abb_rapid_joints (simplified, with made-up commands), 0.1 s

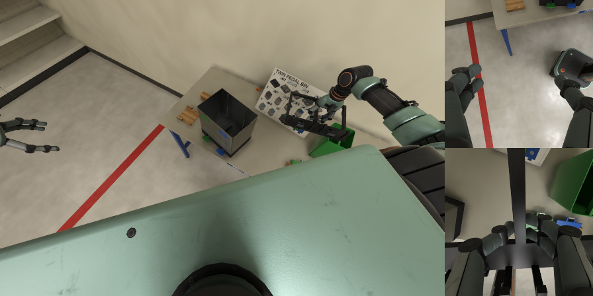R joints -6 68 88 68 -83 124, 402 -568 326, 0 0 -100, -58 -82 0, 10, tips 0 -12 145, 12 15 146, -12 15 146. L joints 23 61 76 87 -93 19, 521 509 465, 28 -45 -85, -88 -46 -4, 102, tips 0 60 146, 12 -59 147, -12 -59 147. Torso joints 942. Base. Camera 112 -13 921, 40 -12 -91, -27 -96 0
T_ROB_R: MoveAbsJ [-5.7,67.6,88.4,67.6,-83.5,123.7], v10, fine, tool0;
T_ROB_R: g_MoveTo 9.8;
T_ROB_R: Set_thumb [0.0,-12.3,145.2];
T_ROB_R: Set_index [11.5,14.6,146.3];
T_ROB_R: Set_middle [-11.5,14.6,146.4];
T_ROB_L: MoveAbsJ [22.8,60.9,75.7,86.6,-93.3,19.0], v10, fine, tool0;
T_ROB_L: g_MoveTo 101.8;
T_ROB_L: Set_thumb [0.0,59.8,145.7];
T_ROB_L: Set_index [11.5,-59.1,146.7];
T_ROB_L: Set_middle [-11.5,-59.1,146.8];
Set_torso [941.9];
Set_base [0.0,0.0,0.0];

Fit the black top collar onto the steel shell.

T_ROB_R: MoveAbsJ [-5.0,67.0,87.5,67.2,-83.9,122.9], v400, fine, tool0;
T_ROB_R: g_MoveTo 0.0;
T_ROB_R: Set_thumb [0.0,10.4,133.3];
T_ROB_R: Set_index [11.5,-4.3,138.3];
T_ROB_R: Set_middle [-11.5,-4.3,138.4];
T_ROB_L: MoveAbsJ [23.0,60.6,76.1,86.1,-93.5,19.5], v400, fine, tool0;
T_ROB_L: g_MoveTo 102.0;
T_ROB_L: Set_thumb [0.0,60.0,145.7];
T_ROB_L: Set_index [11.5,-59.7,146.5];
T_ROB_L: Set_middle [-11.5,-59.7,146.6];
Set_base [-13.7,43.6,2.0];
